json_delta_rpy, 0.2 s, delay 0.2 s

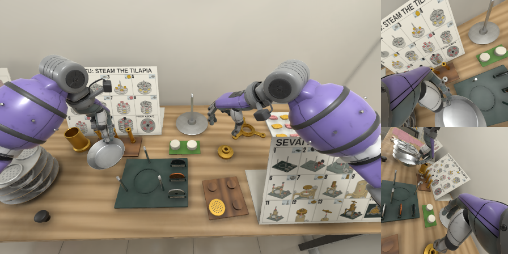R 451 -102 233, 0 0 -100, 64 76 0, 60, tips 15 10 124, 24 85 125, 7 85 125, -10 40 66. L 430 261 198, -50 -11 -86, -84 -19 52, 0, tips 17 -40 124, 27 -50 125, 5 -51 125, -11 -43 56. Base. Head 0 48. Camera 98 0 621, 67 0 -74, 0 -100 0

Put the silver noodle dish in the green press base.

{"left": {"position": {"x": -4.3, "y": -24.0, "z": -16.8}, "rotation": {"roll": -0.3, "pitch": 0.4, "yaw": 5.6}, "grip": 0.01, "middle": {"middle_x": 0.8, "middle_y": -2.1, "middle_z": 1.0}}}
